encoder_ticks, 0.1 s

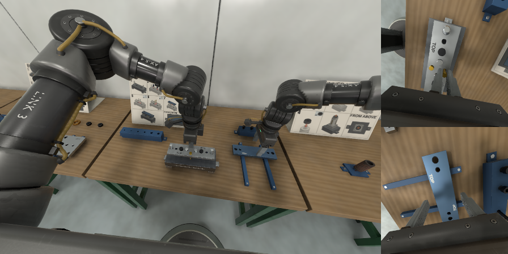R joints 109 34 -124 105 -64 9 -109, 519 -283 72, 0 0 -100, 100 -5 0, 76. L joints 112 3 -113 105 -64 16 98, 465 31 126, 1 0 -100, 100 -5 0, 11. Torso joints 731. Base. Camera 131 7 578, 69 6 -72, 9 -100 0
3284,2439,634,3238,1323,2152,804,76,3325,2082,768,3240,1319,2230,3163,11,731,0,0,2048

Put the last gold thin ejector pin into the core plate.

3282,2439,633,3239,1325,2149,804,76,3320,2078,754,3241,1334,2222,3166,8,732,0,0,2048
